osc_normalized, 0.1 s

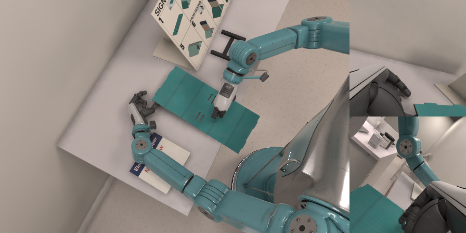R 392 6 51, -2 23 -97, 1 97 23, 0, tips 21 44 80, 18 47 124, 6 44 74. L 650 64 15, -1 -92 -39, -100 0 0, 26, tips 15 -18 124, 15 -75 125, 6 -43 74. Base. Camera 293 322 973, 24 -24 -94, -84 -53 -8

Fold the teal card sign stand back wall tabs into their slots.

[0.146, 0.021, 0.007, 0.002, -0.071, 0.004, 1.00, 0.000, 0.000, 0.000, 0.000, 0.000, 0.000, 0.000, 0.000, 0.000, 0.000, 0.000, 0.000, 0.000, 0.000, 0.000, 0.46, 0.000, 0.000, 0.000, 0.000, 0.000, 0.000, 0.000, 0.000, 0.000, 0.000, 0.000, 0.000]
